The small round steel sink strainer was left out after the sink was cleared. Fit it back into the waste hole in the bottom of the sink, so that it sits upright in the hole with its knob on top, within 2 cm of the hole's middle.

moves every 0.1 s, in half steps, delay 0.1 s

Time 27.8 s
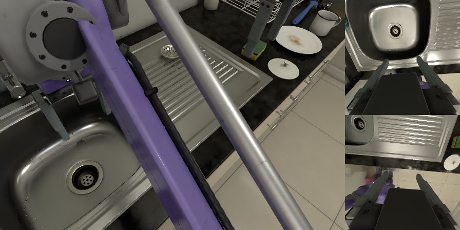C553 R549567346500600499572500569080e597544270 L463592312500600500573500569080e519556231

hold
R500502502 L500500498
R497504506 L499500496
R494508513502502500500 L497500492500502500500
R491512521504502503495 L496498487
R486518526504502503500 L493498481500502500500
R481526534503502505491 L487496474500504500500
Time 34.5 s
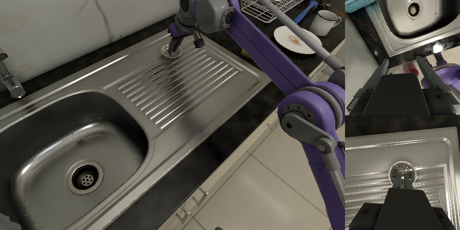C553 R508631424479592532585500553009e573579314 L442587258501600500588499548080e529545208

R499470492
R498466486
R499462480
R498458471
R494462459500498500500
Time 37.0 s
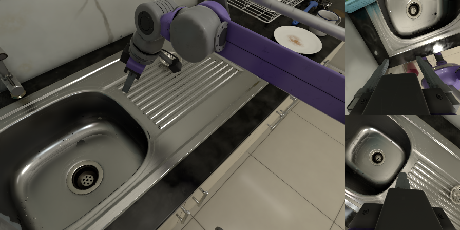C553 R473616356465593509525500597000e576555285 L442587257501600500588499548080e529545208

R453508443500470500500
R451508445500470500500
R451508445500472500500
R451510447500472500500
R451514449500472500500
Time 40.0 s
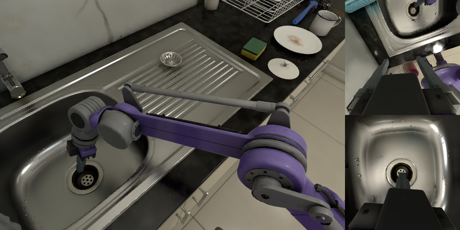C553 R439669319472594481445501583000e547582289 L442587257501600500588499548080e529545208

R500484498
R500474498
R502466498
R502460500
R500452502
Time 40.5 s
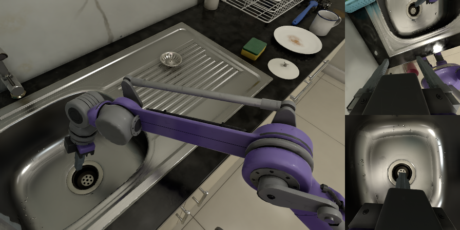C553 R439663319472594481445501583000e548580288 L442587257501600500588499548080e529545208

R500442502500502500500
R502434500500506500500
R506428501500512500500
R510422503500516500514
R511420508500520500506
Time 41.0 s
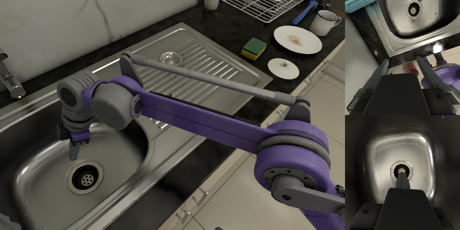C553 R440643319471594483451501587002e552573286 L442587257501600500588499548080e529545208

R514422512500522500500
R522430517500524500500
R531438525502526498505
R539448536502528498500
R542458544500530500506
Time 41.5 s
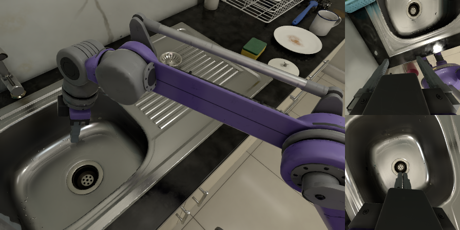C553 R446626324469595490470500595002e557567285 L442587257501600500588499548080e529545208

R547468551500530500500
R551476552500532498503
R553482554500532498500
R551488556500534498500
R552492560500534498500
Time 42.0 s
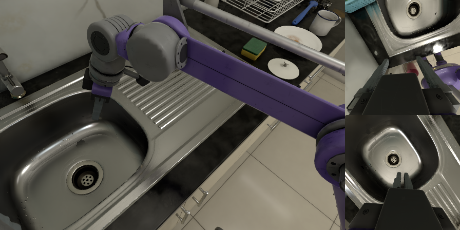C553 R459619338468595499499501600008e567560285 L442587257501600500588499548080e529545208

R552496560500534498503
R552498558500534498500
R552498558500534498500
R552496560500534498500
R550496562500534498503
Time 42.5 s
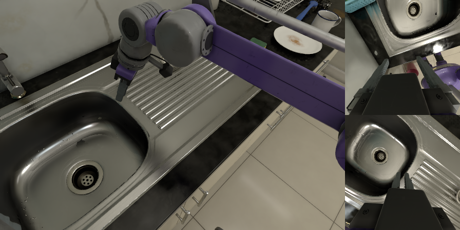C553 R473618354471595509531501595011e573557285 L442587257501600500588499548080e529545208

R552496564500534498500
R551496566500532498500
R551498566498530500500
R551498566498530500500
R551498566500530498500
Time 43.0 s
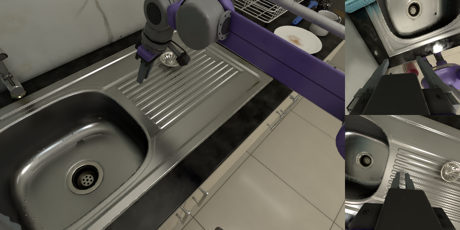C553 R486617371476596516558501582014e576557289 L442587257501600500588499548080e529545208

R548498563500528498504
R546502563500526498500
R544506563500524498500
R541508564500522500500
R539506564500520500500
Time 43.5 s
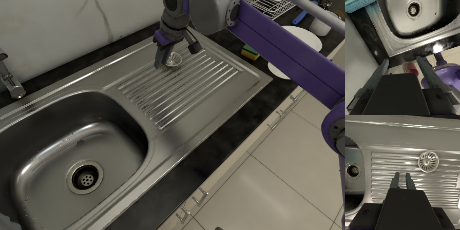C553 R499617389482596521576500565018e576560295 L442587257501600500588499548080e529545208

R536506562500518500500
R530506559500514500500
R527508554500506500504
R523512550
R517516539
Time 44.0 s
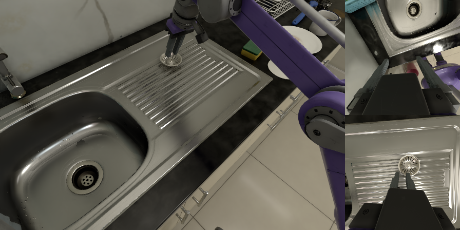C553 R508620406484596522583501556022e574570306 L442587257501600500588499548080e529545208

R510518530500500498497
R503518519
R501516510
R499510504
hold
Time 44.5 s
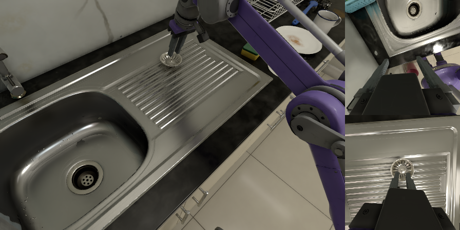C553 R509624411485596522583500556019e573574310 L442587258501600500588499548080e529545208

hold
R500500500
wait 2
R500504502
R499508504
R497514504
R497520504
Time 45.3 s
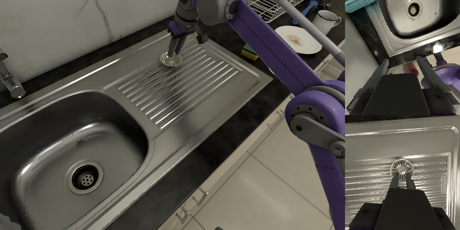C553 R509626411485596522583500556019e573574310 L442587257501600500588499548080e529545208

R495524505
R495526505
R493526505
R495522503
R495514503
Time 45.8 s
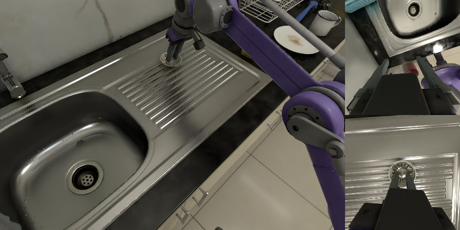C553 R508632412485596522583500556019e573575311 L442587257501600500588499548080e529545208

R497508504
R498504502
hold
R500500500
hold
R500500500500500500494
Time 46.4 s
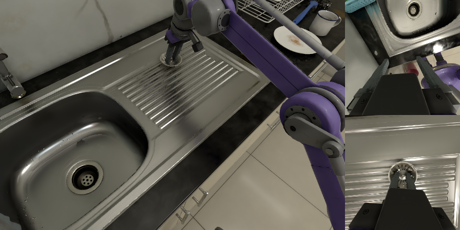C553 R507633413485596522583500556019e572576312 L442587257501600500588499548080e529545208

hold
R500500500500500500494
R500500500500500500496
hold
R500500500500500500497
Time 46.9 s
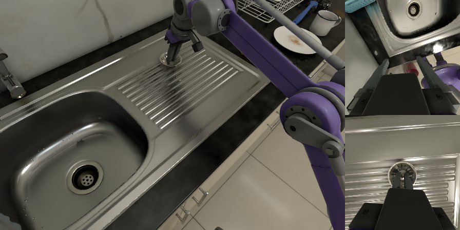C553 R507633413485596522583500556009e572576312 L442587257501600500588499548080e529545208

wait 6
R500498500
R502494500
R502488500
R500484498
R501484496
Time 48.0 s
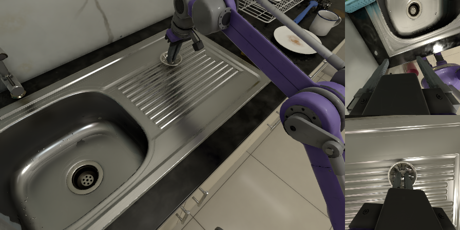C553 R507632413485596522583500556008e572576312 L442587257501600500588499548080e529545208

R501484496
R500486498
R500492498
hold
hold
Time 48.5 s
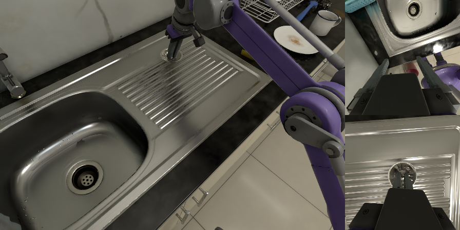C553 R508628412485596522583500556008e572576311 L442587257501600500588499548080e529545208

hold
R500496498
R501492494
R499488490
R498488486
R497486481
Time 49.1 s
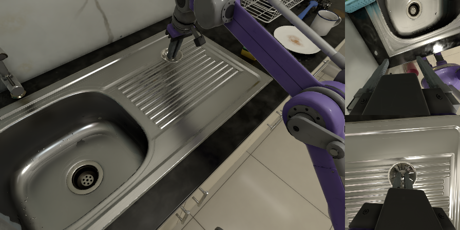C553 R508627411485596522583500556008e573575310 L442587257501600500588499548080e529545208

R495484477
R492480473
R488480468
R487482464500496500500
R483484459500492500500
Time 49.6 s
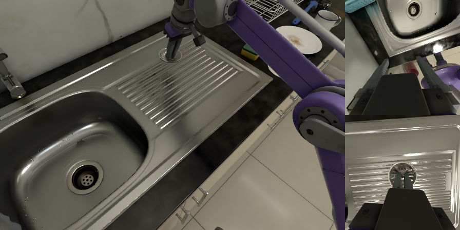C553 R506622404485596522583500556008e573569305 L442587257501600500588499548080e529545208

R478486453500490500500
R473488448500488500500
R470492443500484500500
R470494441500484500500
R468494441498482502500
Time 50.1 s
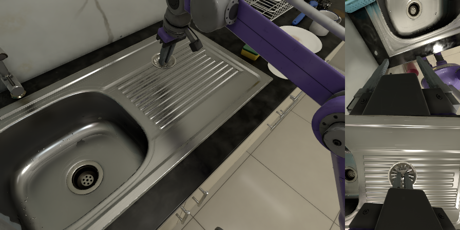C553 R500619391483596521577500564008e575562297 L442587257501600500588499548080e529545208

R466496443498482500500
R463500444500480500500
R463502446500480500500
R465498449500478500500
R463498448498478500500
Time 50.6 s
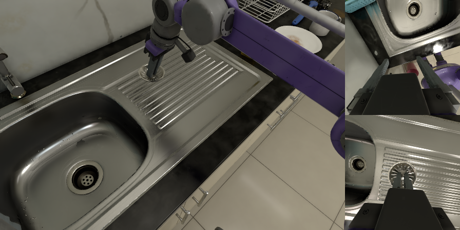C553 R490618374479596517563500578008e576557290 L442587257501600500588499548080e529545208

R461500448498478500500
R459504448500476502500
R459506446500476502500
R459506446500476500500
R457504447500476500500
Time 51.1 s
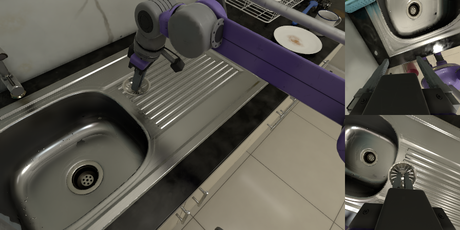C553 R480619362475596512547501588008e575556287 L442587257501600500588499548080e529545208

R454504451500474500500
R454504453500474500500
R454504451500476500500
R452504451500476500500
R454506451500474500500
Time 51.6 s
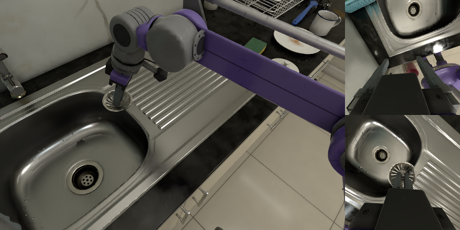C553 R468620348474596507525500597008e570558285 L442587258501600500588499548080e529545208

R456508451498474502500
R458512454498476502500
R460516456500476500500
R458520456500476500500
R455520459500478500500
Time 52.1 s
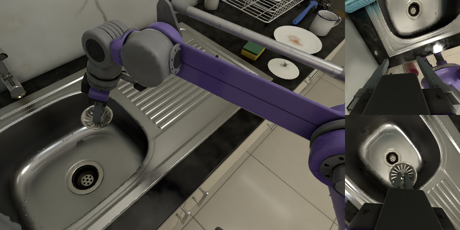C553 R456623335473596500502501600008e564562285 L442587257501600500588499548080e529545208

R455520461500478500500
R459528462500478500500
R463536464500480500500
R468544469500482500500
R473550474500482500500
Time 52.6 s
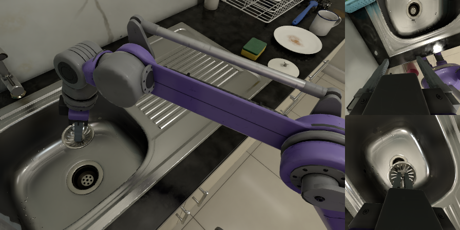C553 R445630325474596495482500598008e556568284 L442587257501600500588499548080e529545208

R478556483500482502500
R483560490500482502500
R489562492500484500500
R493564493500486500500
R495562493500490500500
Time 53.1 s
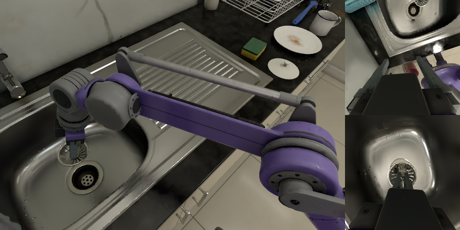C553 R440645320474596490466500594008e551574285 L442587257501600500588499548080e529545208

R495560495500492500500
R496554497
R498548500
R498542500
R498538500
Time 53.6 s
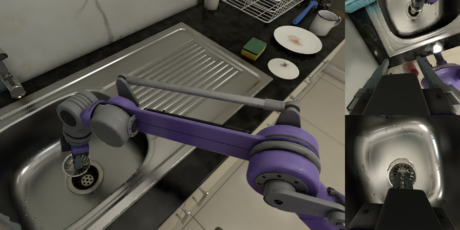C553 R439661319475596489460500592008e548578286 L442587257501600500588499548080e529545208

R500534502
R502530502
R502526502
R500520500
R500516498500500498500
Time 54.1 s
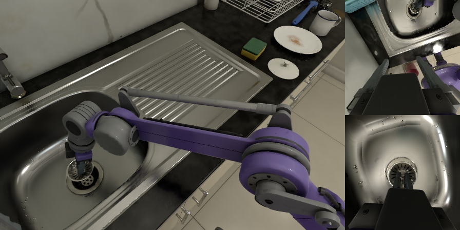C553 R439670319475596489460500592008e546581287 L442587257501600500588499548080e529545208

R498510498
hold
R500502500
hold
hold
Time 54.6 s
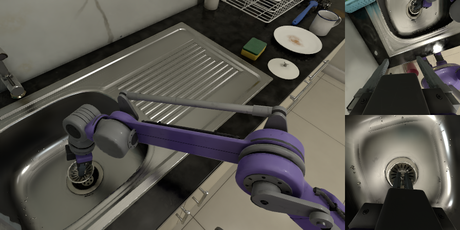C553 R438672319476596489460500592008e546582287 L442587257501600500588499548080e529545208

R500504500
R502510498
R502516498
R502520500
R500524502
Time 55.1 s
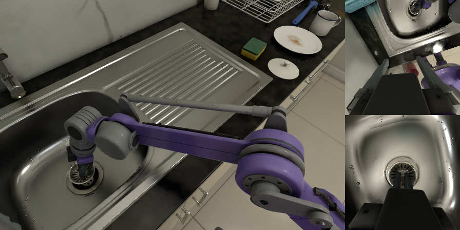C553 R439675319475596489460500592008e545583287 L442587257501600500588499548080e529545208

R500528502
R502528500
R502526500
R500524500
R500520500
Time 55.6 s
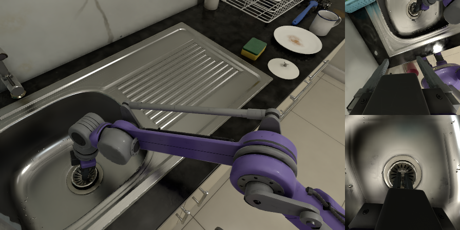C553 R439682319475596489460500592008e544585288 L442587257501600500588499548080e529545208

R500516500
R500514500
R500512500
R500510502
R500508502
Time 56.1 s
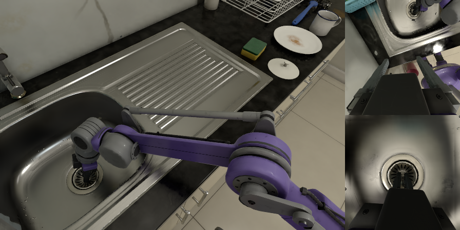C553 R439686319475596489460500592008e543587288 L442587257501600500588499548080e529545208

R500506500
hold
hold
R500502500500500500510
hold
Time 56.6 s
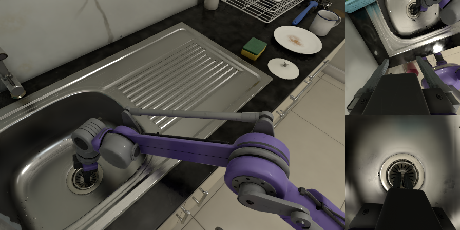C553 R439687319475596489460500592011e543588289 L442587257501600500588499548080e529545208

hold
hold
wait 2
R498492500
R500482500
R502470500
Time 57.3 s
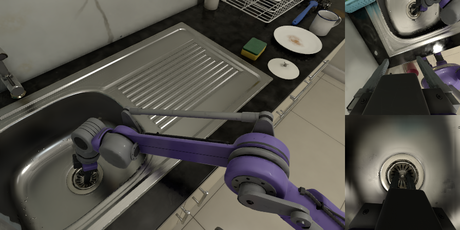C553 R439686319475596489460500592018e543587288 L442587257501600500588499548080e529545208

R504460501
R502450498
R501440496
R501432496
R505428497500500500505
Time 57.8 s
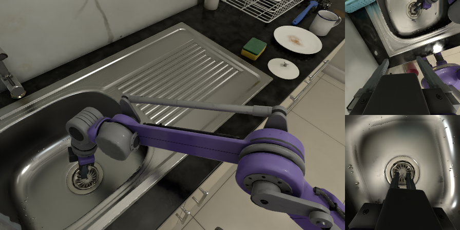C553 R439673319475596489460500592018e546582287 L442587257501600500588499548080e529545208

R506426499500502500500
R506424501500506500509
R506424503500510502500
R508426501500514502509
R512428504500514500500
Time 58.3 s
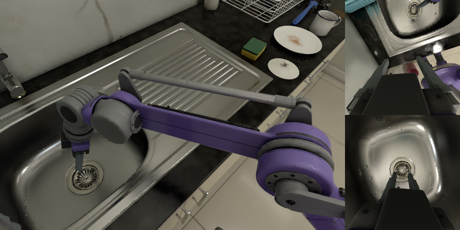C553 R441653319474596490465500594038e551574285 L442587257501600500588499548080e529545208

R516428504500514500509
R518426504500516500500
R518422503500514500507
R516426498500512500500
R517434496500512500503
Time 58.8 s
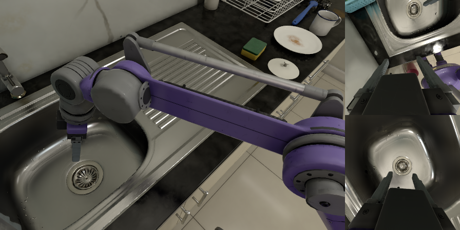C553 R445632320474596494478500598056e557567283 L442587257501600500588499548080e529545208

R517444496500510500500
R514454498500506500500
R510466499
R506478499500502500500
R504490501
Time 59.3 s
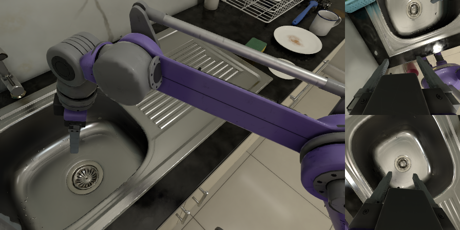C553 R449619319473596496485500599059e561563281 L442587257501600500588499548080e529545208

R502496500500500500504
R500500500
hold
R500500500500500500497
R500500500
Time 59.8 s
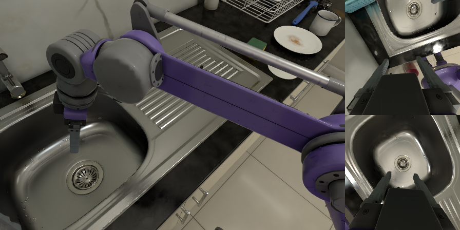C553 R449619319473596496485500599063e561562281 L442587257501600500588499548080e529545208

hold
hold
hold
hold
hold
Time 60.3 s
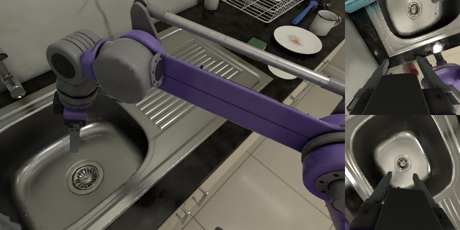C553 R449619319473596496485500599060e561562281 L442587257501600500588499548080e529545208

hold
hold
hold
hold
hold
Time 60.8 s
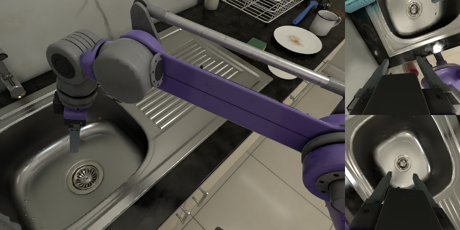C553 R449619319473596496485500599060e561562281 L442587257501600500588499548080e529545208

done
